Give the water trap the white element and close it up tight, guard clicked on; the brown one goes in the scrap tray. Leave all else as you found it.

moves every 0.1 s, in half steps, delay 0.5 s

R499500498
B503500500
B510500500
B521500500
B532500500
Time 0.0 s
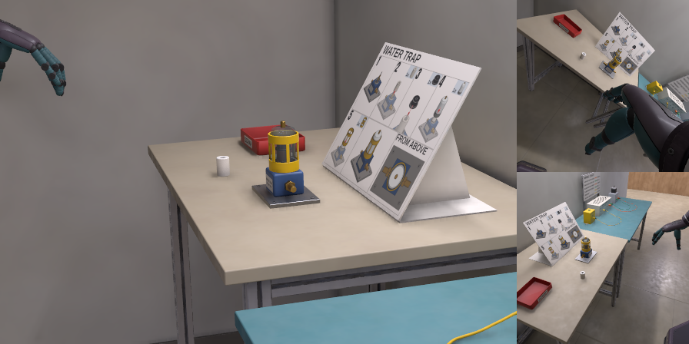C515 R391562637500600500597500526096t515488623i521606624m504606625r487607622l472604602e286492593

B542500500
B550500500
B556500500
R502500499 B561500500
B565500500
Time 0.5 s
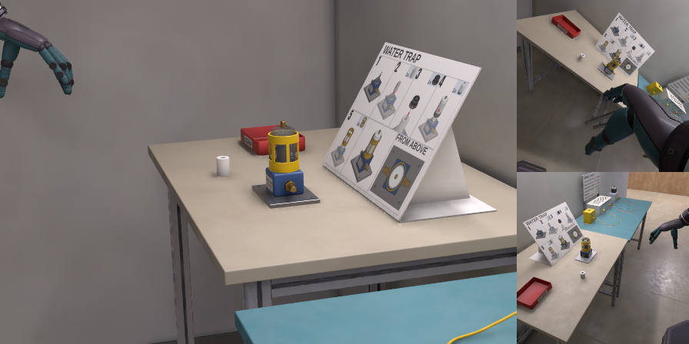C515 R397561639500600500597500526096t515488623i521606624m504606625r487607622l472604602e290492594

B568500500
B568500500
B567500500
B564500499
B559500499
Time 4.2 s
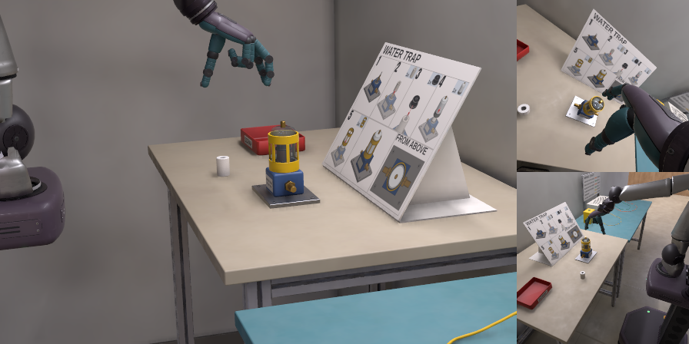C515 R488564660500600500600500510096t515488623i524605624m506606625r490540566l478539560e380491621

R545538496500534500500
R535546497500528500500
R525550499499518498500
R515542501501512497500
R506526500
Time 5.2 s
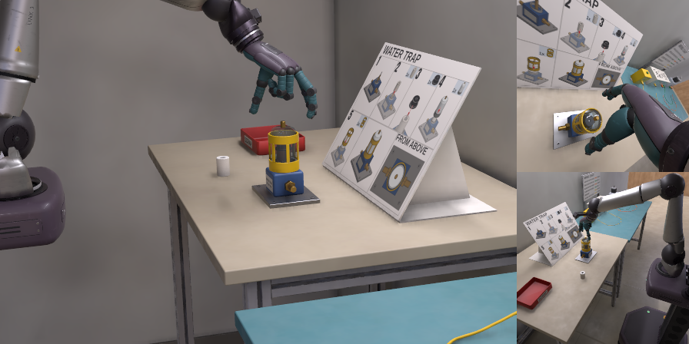C515 R508579658500600500593500463096t515488623i524605624m506606625r490540566l478539560e401495642

hold
R499498496
R496496495
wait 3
R499500498t500501500i500499500m500499500
R499506498t500512501i500486501m500488500
R499510496
R499516496t500507501i500494500m500488500
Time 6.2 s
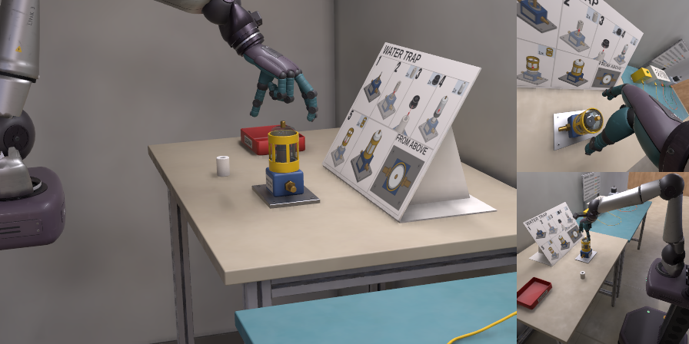C515 R508580658500600500593500462096t515488623i524605624m506606625r490540566l478539560e402496643

R498520494t500504500i500498500m500495500
R496526495i500498500m500499500
R495528493t500511501i500493501m500497500r500500498l501501498
R496526495t500504500i500498500r500501500l501500500
R496524495t500500499i500501500m500499500r500500501
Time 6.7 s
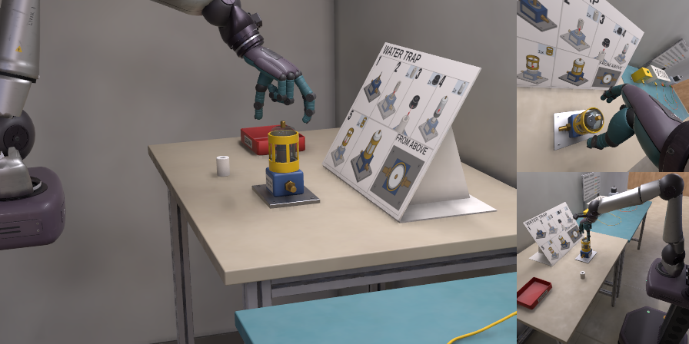C515 R508581658500600500593500462081t515498624i524592625m506596625r490540566l478539560e402496643

R499520496500500500500t500496500r500500501l500500501
R499516496t500497500
R499510496
hold
hold
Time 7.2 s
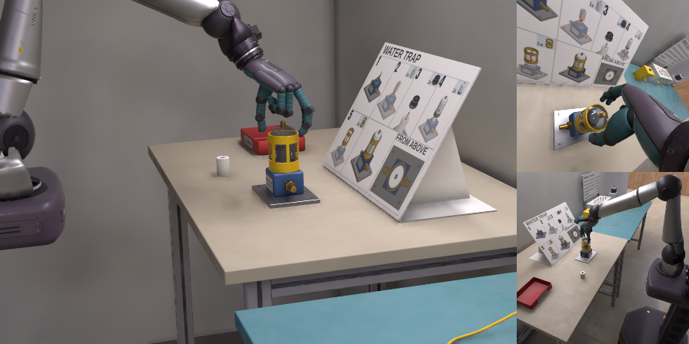C515 R508587657500600500593500462069t515506625i524589626m506590625r490540565l479539559e404496644

hold
Rt500504500i500496500m501495500
hold
Rt500504500i500496500m500495500
Rt500504500i500496500m500495500
Rt500504500i500496500m500495500
Rt500504500i500496500m500495500
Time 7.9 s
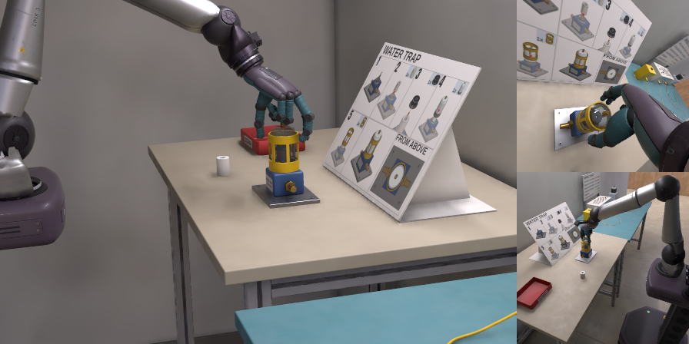C515 R508590657500600500593500462074t515502625i524591626m506591625r490540566l479539560e405497645

Rt500504500i500495500m500495500
Rt500504500i500495500m500498500
Rt500504500i500499500m500500499
Rt500504500i500501500m500501500
Rt500507499i499496499m500495499
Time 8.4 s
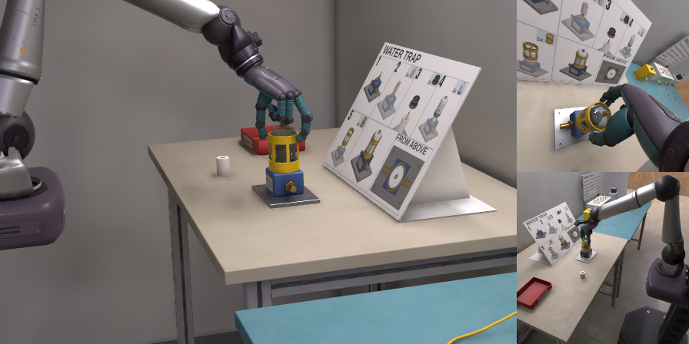C515 R508590657500600500593500462062t515508625i524585626m506584625r490540566l479539560e405497645

Rt501521497i499488499m500487498r500500497l500500498
Rt502534492i498480497m499480495l501500497
Rt503537490i498479497m499480494r500500497
Rt503538489i498478496m499479494r500500497l501501497
Rt503538489r500500497
Rm500479494l500500498
Rr500500497l500500498
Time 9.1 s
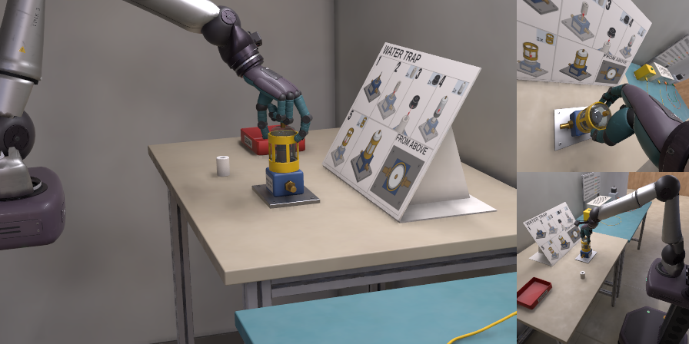C515 R508590657500600500593500462052t515514624i524581625m507581625r490540565l479539559e405497645

hold
Rr500501497l500501498
hold
hold
R499496498r499501499l500501498
R499492498
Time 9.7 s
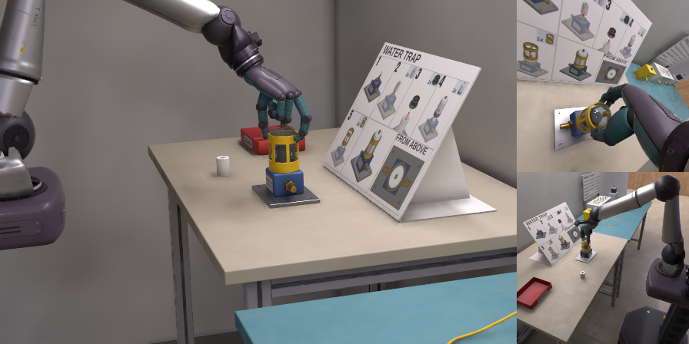C515 R508590657500600500593500462051t516514624i524581625m506580625r490540560l479540555e405497645

R499490498
R499488498r500501499
R499486498
R497488497
R499492498
R499494498
R497494499
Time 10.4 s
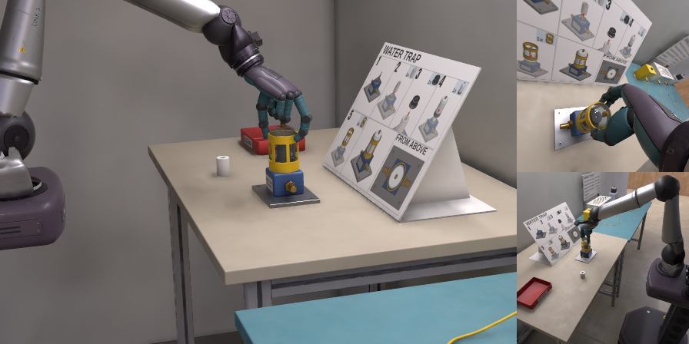C515 R508590657500600500593500462051t516514624i524580625m506580625r490542557l478541551e405497645

hold
hold
hold
R499488498
R499476498
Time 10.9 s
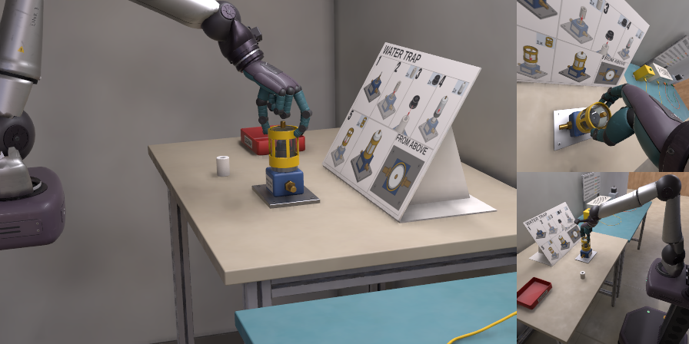C515 R508588657500600500593500462051t515514624i524580625m506580625r490542556l478541551e404497645

R499468498
R499466496
R499464496
R499460498
R499456498
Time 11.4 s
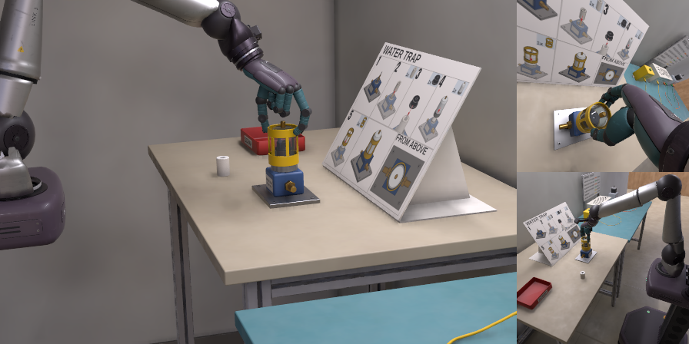C515 R508586657500600500593500462050t516514624i524579625m506580625r490542556l478541551e404497644

R497454499
R499452498
R499450498
R499448498
R500446496
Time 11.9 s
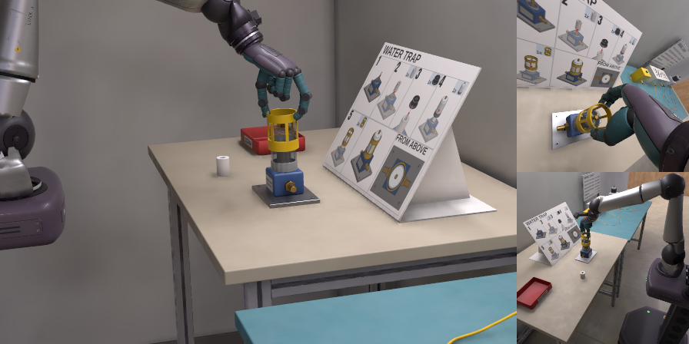C515 R508578657500600500593500462050t516514624i524579625m506580625r490542556l478541551e401495642

R502446489
R505448479t501538489i498481497r500501500
R509460462
R515474449
R516492441
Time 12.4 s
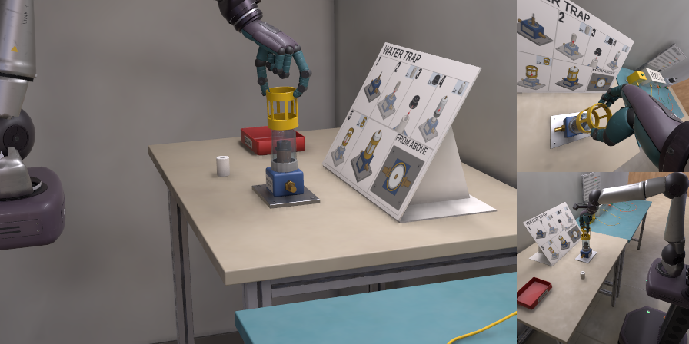C515 R508568657500600500593500462050t516514624i524579625m506580625r490542556l478541551e399494639

R516502436
R518506433
R518506433
R516506436
R515506437
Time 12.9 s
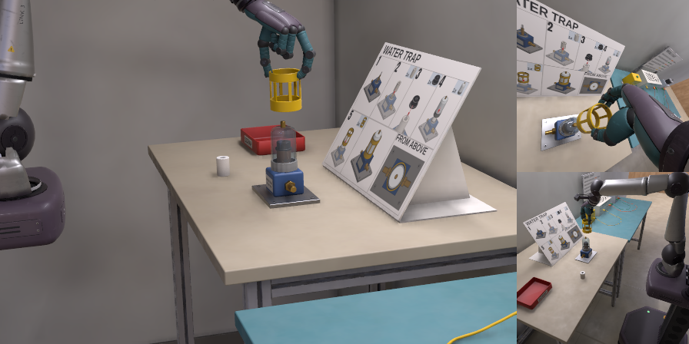C515 R510559650500600500593500462050t514514624i524578626m506580625r490543556l478541551e398494637

R516508436
R518510435
R518514435
R515518439t504538489
R513528444
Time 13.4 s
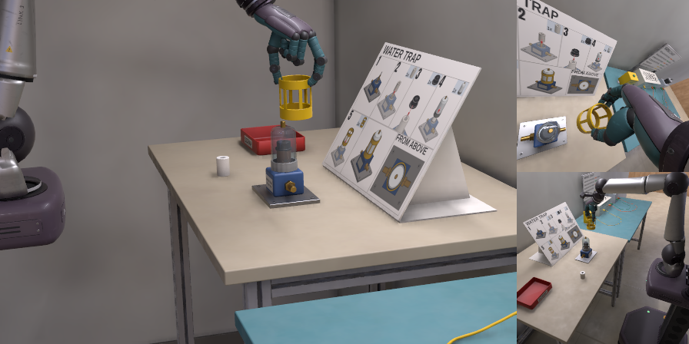C515 R514560636500600500593500462050t514514624i524578626m506580625r490543556l478541551e400494635

R511536451
R509548460
R506554470
R504556477
R503556480
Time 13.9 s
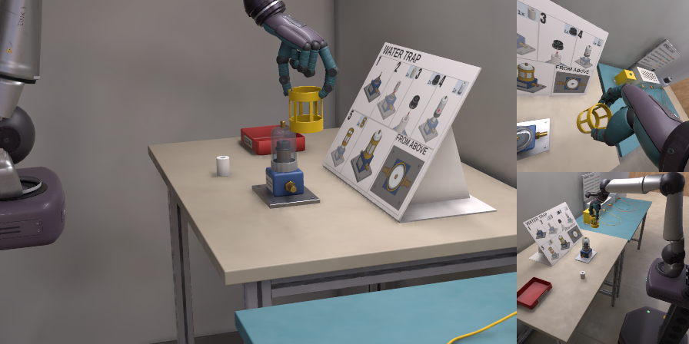C515 R518564622500600500593500462050t515514624i524578626m506580625r490543556l478541551e404495634

R504554482
R502550482
R501548485
R500548487
R501546491
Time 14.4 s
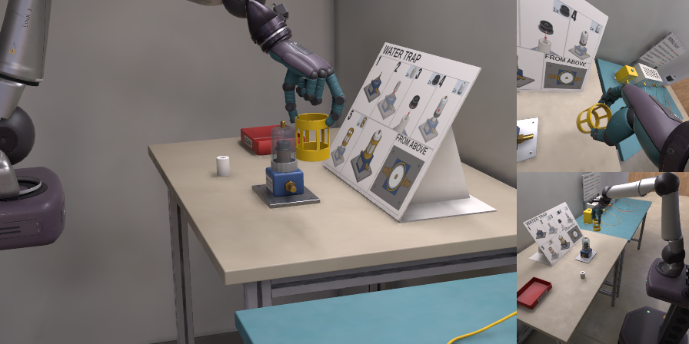C515 R520575615500600500593500463050t515514624i524578626m506580625r490543556l478541551e409496633

R502544495
R501542497
R499540498
R497538499
R497534499
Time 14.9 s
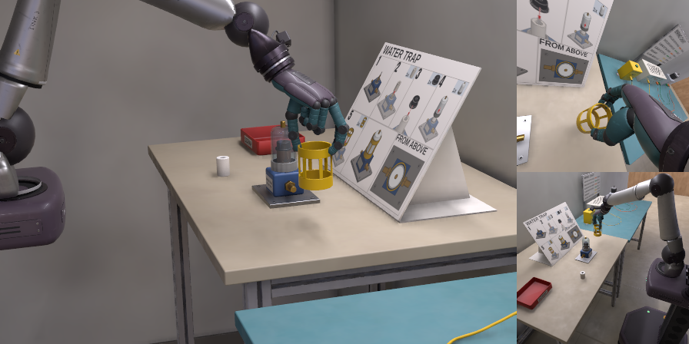C515 R521587611500600500593500462050t515514624i524578626m506580625r490543556l478541551e414498633

R497532499
R497528499
R497518499
hold
hold
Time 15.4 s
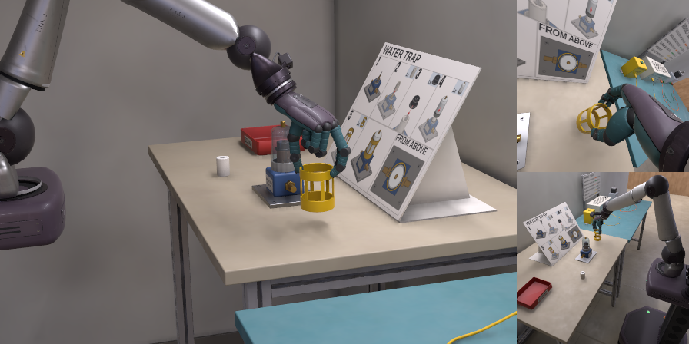C515 R521596611500600500593500462050t515514624i524578626m506580625r490543556l478541551e419500634

hold
R499502498
R499504498
R497506499
R497506499
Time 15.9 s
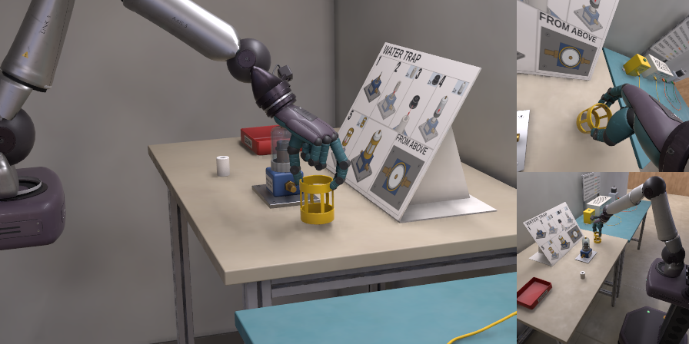C515 R521601611500600500593500462050t515514624i524578626m506580625r490543556l478541551e421501634

R497506499
R499506498
R499506498
R499504498
hold
hold
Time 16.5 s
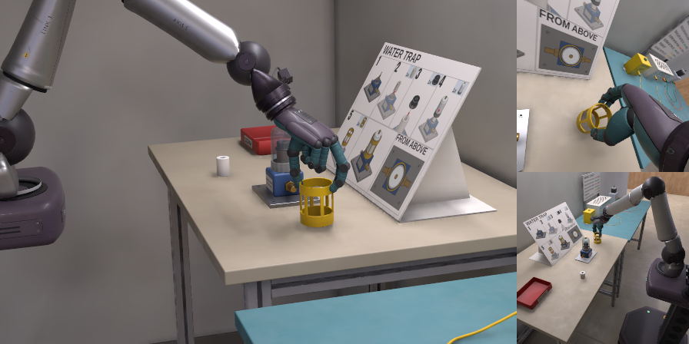C515 R521602611500600500593500462050t515514624i524578626m506580625r490543556l478541551e422502635

hold
Rt502520497i498490499m500489498
Rt500499500i500499500m500499500
Rt500498500i500502500m500502500
Rt500496500i500504500m500504500
Rt500490499i500511500m500511500r500499502l500499501
R497500499t500482499i500518500m500518500r500500504l501497503
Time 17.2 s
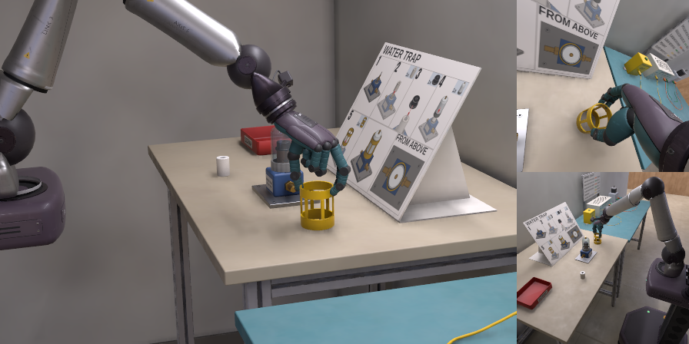C515 R521603611500600500593500462050t515514624i524578626m506580625r490543556l478541551e423502635

Rt500488500i500512500m500512500r500499504l501498505
Rt500495500m500505499r500497504
Rr500497504l500500502
Rm500499500r500499504l500501503
Rr500501504l500500504
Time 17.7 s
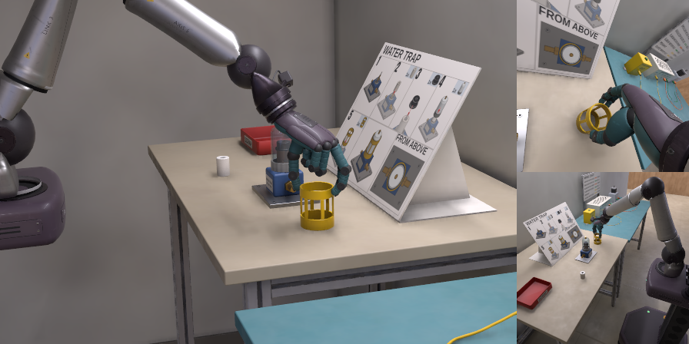C515 R521603611500600500593500462060t515509625i524583626m506585626r490543557l478541551e423502635

Rr500500502l500500503
Rr500500502
hold
hold
R497486499500502500500
